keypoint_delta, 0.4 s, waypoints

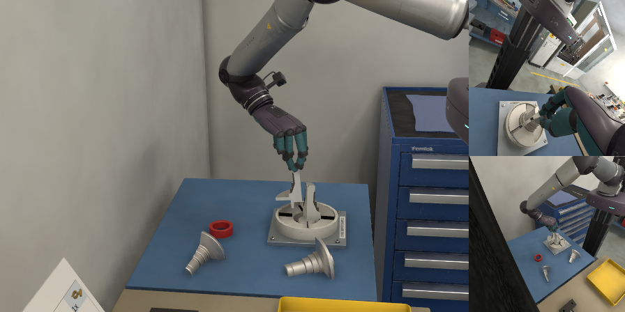R 111 545 1300, 14 98 -14, 69 -20 -70, 1, tips 15 38 124, 24 54 126, 6 54 125, -10 42 56, -22 42 51. Base. Camera 690, -1 37 93, 100 3 0

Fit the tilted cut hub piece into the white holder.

R505517494506499496499501503t502514495i498492497m500494497r500500500l501500500
